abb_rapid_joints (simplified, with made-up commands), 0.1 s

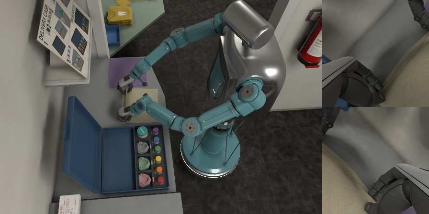R joints 60 14 -69 61 29 -54 46, 622 -93 15, 1 0 -100, 99 12 1, 13, tips 15 32 124, 21 60 126, 4 59 125. L joints 55 13 -60 63 25 -58 42, 617 98 16, 0 0 -100, -100 10 0, 6, tips 15 -37 125, 21 -56 126, 4 -58 125. Torso joints 379. Base. Camera 523 939 1454, -6 -54 -84, -100 6 4
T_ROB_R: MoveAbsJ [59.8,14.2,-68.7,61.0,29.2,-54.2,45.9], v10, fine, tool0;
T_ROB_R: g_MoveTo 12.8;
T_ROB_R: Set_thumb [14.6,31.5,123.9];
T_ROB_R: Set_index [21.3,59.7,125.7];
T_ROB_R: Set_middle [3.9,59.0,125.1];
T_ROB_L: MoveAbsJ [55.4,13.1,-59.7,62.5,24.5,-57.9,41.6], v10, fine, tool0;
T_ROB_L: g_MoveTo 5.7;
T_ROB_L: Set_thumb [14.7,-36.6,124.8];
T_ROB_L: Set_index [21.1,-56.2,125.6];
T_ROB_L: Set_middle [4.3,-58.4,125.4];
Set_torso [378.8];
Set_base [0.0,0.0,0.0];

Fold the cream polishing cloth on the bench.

T_ROB_R: MoveAbsJ [59.3,14.5,-68.9,61.6,28.9,-54.5,46.3], v60, fine, tool0;
T_ROB_R: g_MoveTo 5.8;
T_ROB_R: Set_thumb [14.9,34.1,123.9];
T_ROB_R: Set_index [21.3,53.7,125.2];
T_ROB_R: Set_middle [3.9,54.0,125.1];
T_ROB_L: MoveAbsJ [54.9,13.5,-59.8,63.1,24.2,-58.2,41.9], v50, fine, tool0;
T_ROB_L: g_MoveTo 0.0;
T_ROB_L: Set_thumb [14.9,-41.6,124.7];
T_ROB_L: Set_index [21.1,-50.2,125.9];
T_ROB_L: Set_middle [4.3,-53.4,125.5];
Set_base [0.1,0.0,0.0];
